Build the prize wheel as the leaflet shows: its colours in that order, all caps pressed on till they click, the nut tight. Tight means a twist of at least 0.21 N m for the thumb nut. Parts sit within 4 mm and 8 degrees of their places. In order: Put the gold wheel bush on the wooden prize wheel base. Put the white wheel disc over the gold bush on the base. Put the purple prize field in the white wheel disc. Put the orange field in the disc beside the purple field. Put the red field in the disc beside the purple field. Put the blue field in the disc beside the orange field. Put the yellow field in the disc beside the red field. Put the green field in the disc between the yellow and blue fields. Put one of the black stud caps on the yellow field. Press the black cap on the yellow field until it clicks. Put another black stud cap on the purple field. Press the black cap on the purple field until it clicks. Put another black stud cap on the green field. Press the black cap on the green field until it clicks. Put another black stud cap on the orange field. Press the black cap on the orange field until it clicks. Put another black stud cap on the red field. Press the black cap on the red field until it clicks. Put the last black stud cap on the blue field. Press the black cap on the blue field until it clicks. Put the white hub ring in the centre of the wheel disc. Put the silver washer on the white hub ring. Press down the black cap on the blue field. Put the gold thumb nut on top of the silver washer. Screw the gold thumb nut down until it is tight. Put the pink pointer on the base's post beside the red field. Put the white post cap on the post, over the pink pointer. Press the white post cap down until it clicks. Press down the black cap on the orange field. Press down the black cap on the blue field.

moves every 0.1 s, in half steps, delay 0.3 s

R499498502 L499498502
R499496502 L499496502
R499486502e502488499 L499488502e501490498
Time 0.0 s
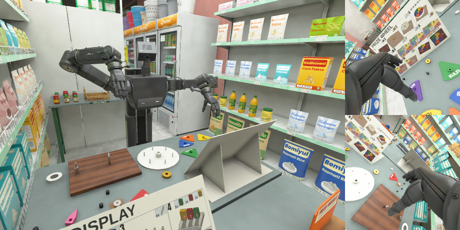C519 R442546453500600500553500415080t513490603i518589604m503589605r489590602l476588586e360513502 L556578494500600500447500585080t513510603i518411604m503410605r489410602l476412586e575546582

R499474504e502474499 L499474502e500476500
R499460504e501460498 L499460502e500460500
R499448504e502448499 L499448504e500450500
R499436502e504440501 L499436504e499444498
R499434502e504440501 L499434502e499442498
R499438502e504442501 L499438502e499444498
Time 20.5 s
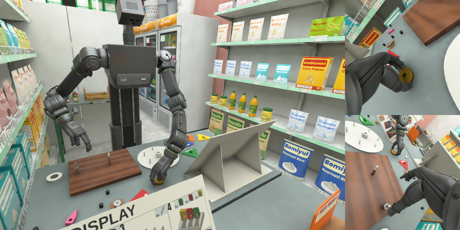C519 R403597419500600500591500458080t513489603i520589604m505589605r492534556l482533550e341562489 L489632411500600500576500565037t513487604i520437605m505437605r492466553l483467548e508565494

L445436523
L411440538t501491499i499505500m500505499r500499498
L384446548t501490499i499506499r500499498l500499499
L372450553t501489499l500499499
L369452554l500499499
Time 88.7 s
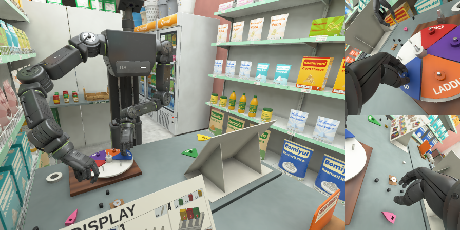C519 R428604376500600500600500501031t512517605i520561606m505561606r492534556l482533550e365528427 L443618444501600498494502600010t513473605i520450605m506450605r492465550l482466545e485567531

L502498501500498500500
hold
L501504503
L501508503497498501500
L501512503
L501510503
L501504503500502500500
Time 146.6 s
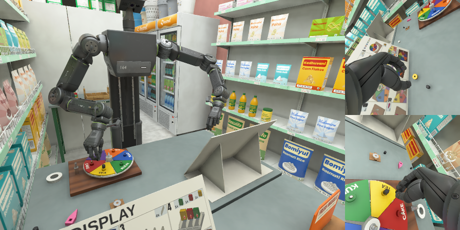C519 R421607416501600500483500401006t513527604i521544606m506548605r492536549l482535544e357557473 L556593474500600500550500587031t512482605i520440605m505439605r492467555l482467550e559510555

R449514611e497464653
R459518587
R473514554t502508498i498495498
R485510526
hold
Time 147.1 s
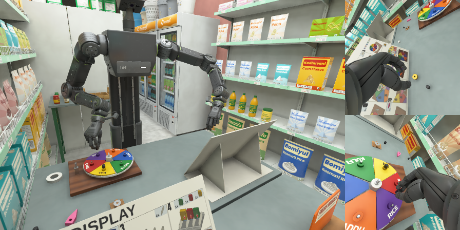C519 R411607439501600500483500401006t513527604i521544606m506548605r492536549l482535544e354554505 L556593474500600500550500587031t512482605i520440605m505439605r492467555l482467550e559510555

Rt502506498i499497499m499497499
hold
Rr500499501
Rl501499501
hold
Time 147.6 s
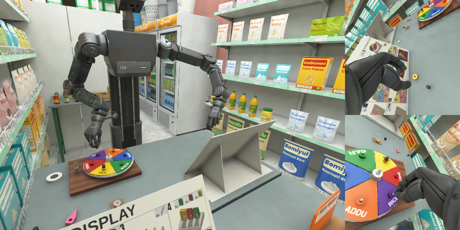C519 R409609444501600500483500401007t513527604i520545606m505548605r492536549l482535544e353551513 L556593474500600500550500587031t512482605i520439605m505439605r492467555l482467550e559510555

hold
Rt500506499
hold
hold
hold
R497514498
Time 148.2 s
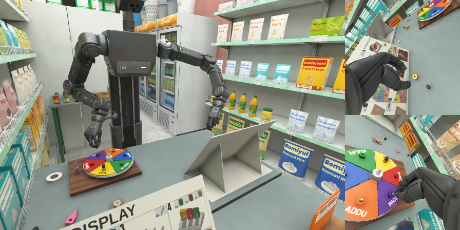C519 R409609444500600500483500401007t514527604i520545606m505548605r492535550l482534545e353551513 L556593474500600500550500587031t512482605i520440605m505439605r492467555l482467550e559510555

R498526496
R498530496
R498526499
R498522499
R497520501
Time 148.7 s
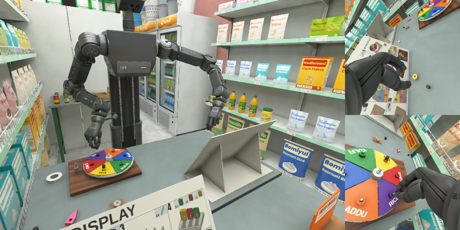C519 R409610444500600500483500401007t513527605i520545606m505548605r492535550l482534545e353551512 L556593474500600500550500587031t512482605i520440605m505439605r492467555l482467550e559510555

R497514501
hold
hold
Rt499507498m500498499
hold
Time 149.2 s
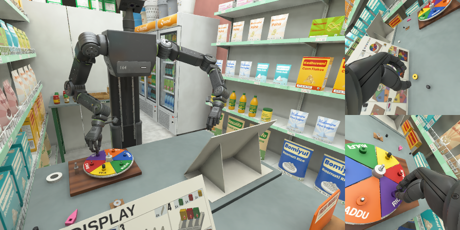C519 R409615443500600500483500401007t513527605i520545606m505548605r492535550l482534545e355552512 L556593474500600500550500587031t512482605i520439605m505439605r492467555l482467550e559510555

hold
R497504501t500503499i500498499m500499499 L498502503500506500500
R497506501t501500500i500501500m500499500 L500514504500512500500
R497502501t501499500m500501500 L500550507500522500500
R498494499t501498500i500502500 L503588511500530500500
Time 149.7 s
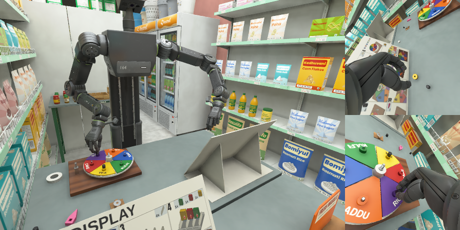C519 R409616443500600500483500401007t512527604i520545606m505548605r492535550l482534545e355552512 L556593474500600500550500587031t512482605i520439605m505439605r492467555l482467550e559510555

R498486496t500498500i500502500m500502500 L504616514500536500500
R498482492t500497500i500503500m500503500 L504626514498538499500
R496482486t500492500i499512500m500508500r500500502l500500501 L504616514499536497500
R495486481t500491500i500514500m500510500r500500503l500500502 L500596512499530497500
R493490480t500494500l500500503 L499562509499520497500
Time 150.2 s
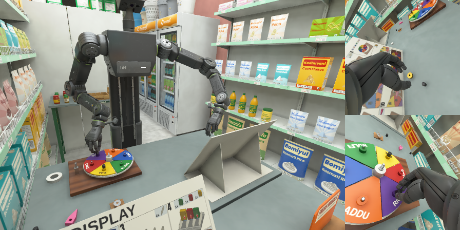C519 R409615443500600500483500401011t513525605i520547606m505550606r492535550l482534545e355552512 L557605475499600500562500578031t512482605i520439605m505439605r492467555l482467550e557518549

R493496480t500498500r500500503
R494500483
R495504488t500501500l500500501
R496512495r500500501l500500501
R496518500
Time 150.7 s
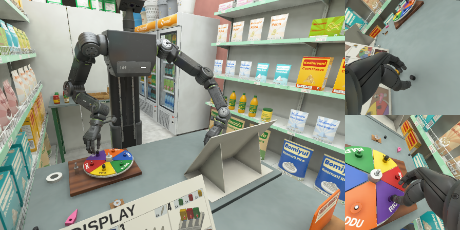C519 R408613439500600500483500401031t513517605i520561606m505560606r492535553l482534548e354552510 L557622477499600500576501565031t512482605i520439605m505439605r492467555l482467550e552531540

R495522501r500499501
R494524503
R494524503i500499499l500499501e500500496
R491524504
R493522500499500502500
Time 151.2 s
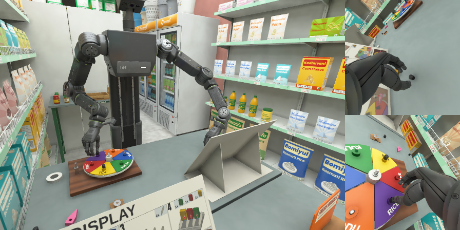C519 R408614438501600500483500401031t513517605i520562606m505561606r492535555l482534549e354553509 L557623477500600500576500565031t512482605i520439605m505439605r492467555l482467550e552531540

R494522494t500498501
R499522495t499497501
R501522498
R498522499t499498502
R495522501
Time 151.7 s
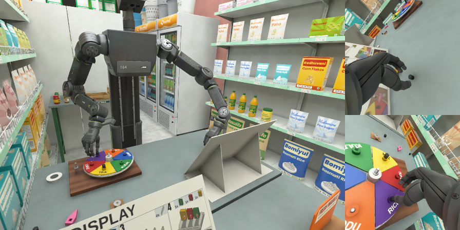C519 R408615438501600501483501401029t513519604i520561605m505561606r492534555l482533550e354553508 L557623478500600499576500565031t512482605i520439605m505439605r492467555l482467550e552531540

R494522503
R493522505
R496522507t501498501
R499522509t500497501
hold
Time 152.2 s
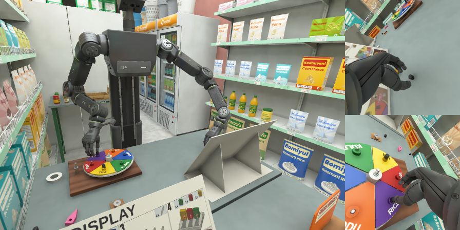C519 R408615438501600501483501401029t512519604i520561605m505561606r492534555l482533550e354553507 L558623478500600499576500565031t512482605i520439605m505439605r492467555l482467550e552531540

R496520502t500495502
R496510500t501493502
R497496498t501492502
R498482499t501491502
R502468497t501491501
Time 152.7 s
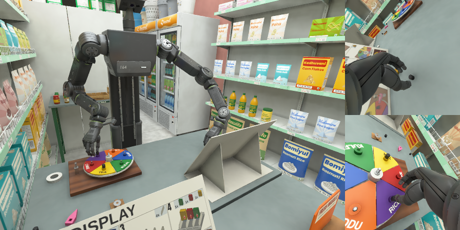C519 R408615439501600501483501401026t512522604i520561605m505561606r492534555l482533550e354553508 L557623478500600499576500565031t512482605i520439605m505439605r492467555l482467550e552531540

R507462488497498501500
R514464471497492501500t500501499
R530478441500484500500t499505499e506522434
R544494412500476500500e514530404
R553504390500472500500e524534387
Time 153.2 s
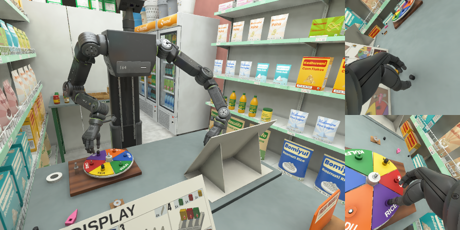C519 R409611438500600500483500401036t513512606i520561605m505561606r492534555l482533550e354553509 L557623477500600500576500565031t512482605i520439605m505439605r492467555l482467550e552531540

R555510382500470500500e532528382
R556512380500470500500e536522382
R558514381500468500500e541514382
R558518381499468497500e546508386
R558522381499468497500e548502389
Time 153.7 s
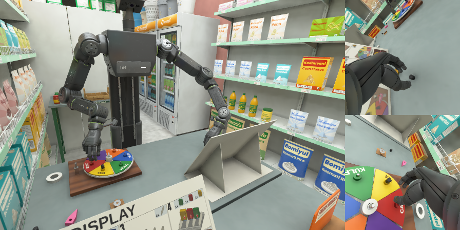C519 R417610421500600500498500400031t512517605i520561605m505561606r492534555l482533550e358558491 L557623477500600500576500565031t512482605i520439605m505439605r492467555l482467550e552531540

R558524381499470497500e554496391 L497500501
R557526383498470499500
R557528383498470499500
R557528383498468499500
R558528384499468497500
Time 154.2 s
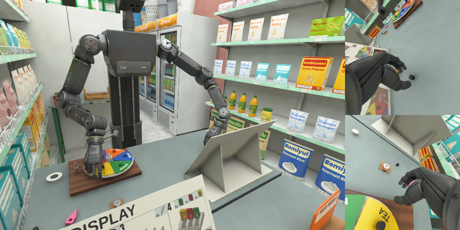C519 R431615394499600501522501403031t512517605i520561605m505561606r492534555l482533550e367560468 L557623477500600500576500565031t512482605i520439605m505439605r492467555l482467550e552531540

R558526385499470497500
R550524397498474499500
R539518416498478499500
R524510447
R511502474
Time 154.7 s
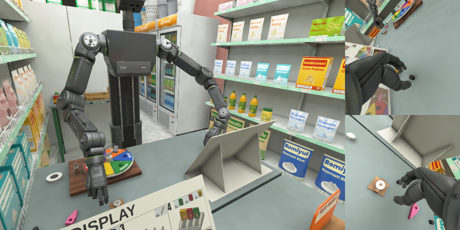C519 R442621373499600501541501409031t512517605i520561605m505561606r492534555l482533550e383556447 L557623477500600500576500565031t512482605i520439605m505439605r492467555l482467550e552531540

hold
hold
R499500502498500499500
hold
hold
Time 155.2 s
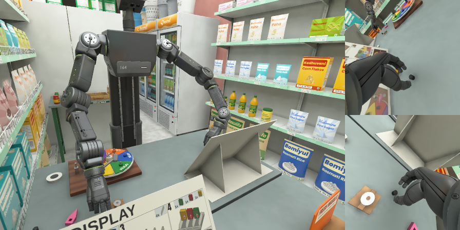C519 R447623361500600501550501413031t512517605i520561605m505561606r492534555l482533550e395550437 L557623477500600500576500565031t512482605i520439605m505439605r492467555l482467550e552531540

hold
hold
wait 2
R498498503
R498496503
hold
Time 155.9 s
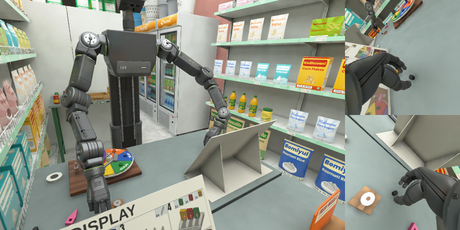C519 R447623361500600500550500413031t512517605i520561605m505561606r492534555l482533550e395550437 L557623477500600500576500565031t512482605i520439605m505439605r492467555l482467550e552531540

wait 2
R498514496t500504500i500498501m500496500
R497530489t500506500i500496501m500494500
R497538489i500495500
R497534494t500506500i500493500m500494500
R497526498t500505500i500493500m500494500
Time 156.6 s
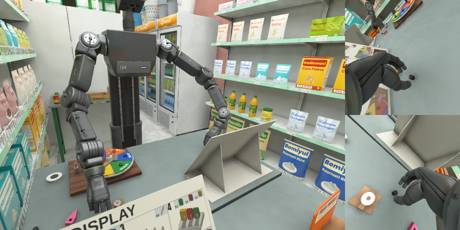C519 R447623362500600500550500413031t512517605i520561605m505561606r492534555l482533550e395550437 L557623477500600500576500565031t512482605i520439605m505439605r492467555l482467550e552531540

R496518502t500506500i500494500m500494500
Rt500506499i500493499m500494499
Rt500506499i500493499m500494499
R496500502t500501500i500495500m500499500
Rt500505498i499498499m500498499
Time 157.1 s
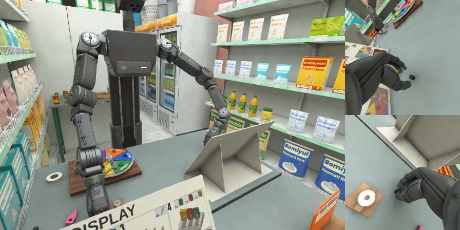C519 R447630360500600500550500413012t513526605i520551606m505550606r492534555l482533550e404547435 L557623477500600500576500565031t512482605i520439605m505439605r492467555l482467550e552531540

Rt501510497i498498498m500497498r500500498l501500498
hold
Rt501507498i499497499m500497499r500500497
Ri499496499l500500498
R499492502r500500498
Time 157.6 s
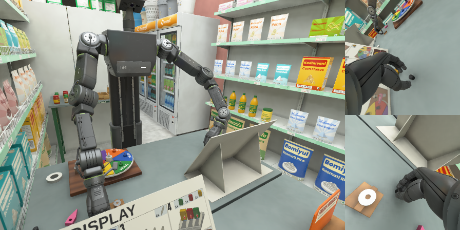C519 R447631360500600500550500413007t512528604i520548605m505548605r492534555l482533550e405547435 L557623477500600500576500565031t512482605i520439605m505439605r492467555l482467550e552531540

R498482503i499495499r500501498
R499462509l500501499
R496444523l500501499
R494440559t501507498r500501499l500501499
R490444596t501508498m500496498r499501498l500501499
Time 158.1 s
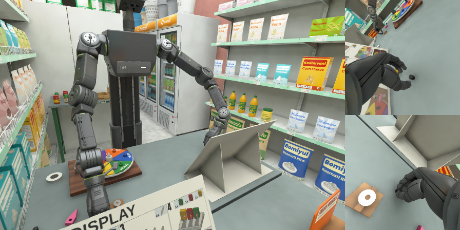C519 R447630360500600500550500413007t513529604i520549606m505548606r492534551l482533547e404547435 L557623477500600500576500565031t512482605i520439605m505439605r492467555l482467550e552531540

R490452624t501509498i499495498l500501498
R491456638
R493460644r500500499
R491460643e424518574
R491462643
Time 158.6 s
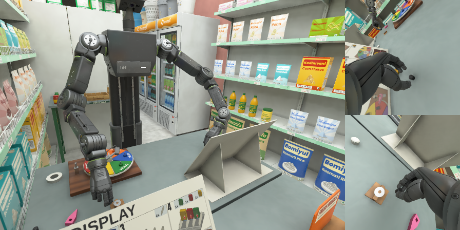C519 R446620372500600499550500413006t513529605i520549606m505547605r491535549l482534545e385555445 L557623477500600500576500565031t512482605i520439605m505439605r492467555l482467550e552531540

R491466643
R493472644
R491478643
R493484628
R493490607
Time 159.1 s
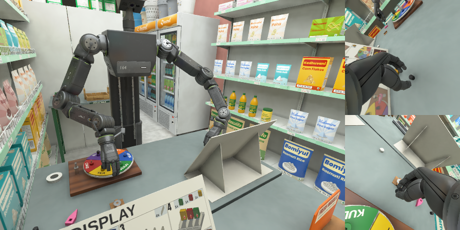C519 R445612400500600499550499413006t513529605i520549606m505547605r491535548l482535544e369559461 L557623477500600500576500565031t512482605i520439605m505439605r492467555l482467550e552531540

R495496571
hold
R498500515
hold
hold
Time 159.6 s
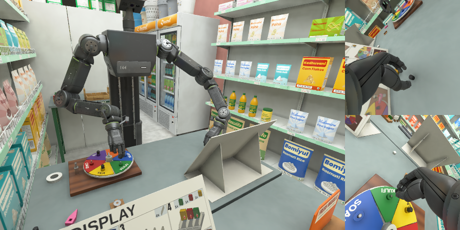C519 R444608424500600499550499413006t513529605i520549606m505547605r491535548l482535544e363560476 L557623478500600500576500565031t512482605i520439605m505439605r492467555l482467550e552531540

hold
hold
hold
hold
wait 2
R497500501
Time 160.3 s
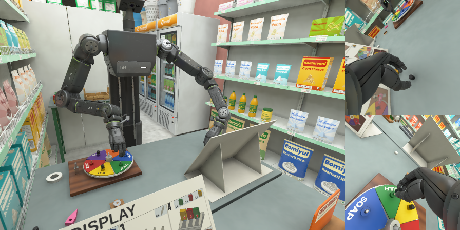C519 R444608426500600500550500413006t513529605i520549606m505547605r491535548l482535544e362560477 L557623477500600500576500565031t512482605i520439605m505439605r492467555l482467550e552531540

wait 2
R494514494
R492526491
R492532491
R496528495
R497524498
R497518501
R497512501
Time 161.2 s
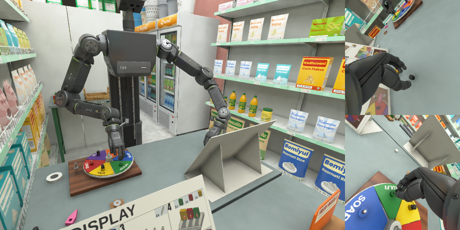C519 R443612425500600500550500413006t513529605i520549606m505547605r491535548l482535544e363560477 L557623477500600500576500565031t512482605i520439605m505439605r492467555l482467550e552531540

hold
Rt500509497m500497499
hold
hold
R499504502t500504499i500497499m500498499 L494514499t500495500i500505500m500504500
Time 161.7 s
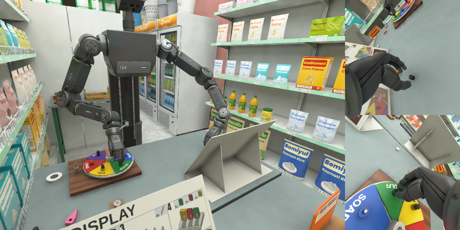C519 R443616424500600500550500413006t513529605i520549606m505547605r491535548l482535544e363561477 L557623477500600500576500565031t512482605i520439605m505439605r492467555l482467550e552531540

Rt501500500i500499500m500499500 L492528498
R497500501t500499500i500501500m500501500 L492538498t500495500i500505500m500504500e484524472
R498494499t500499500i499502500m500502500 L494536499t500495500i500505500m500504500
R499486497t500498500i500503500m500503500 L496528500t500496500i500505500m500504500
R504482493t500497500i500503500m500503500 L497520501t500496500i500506500m500504500
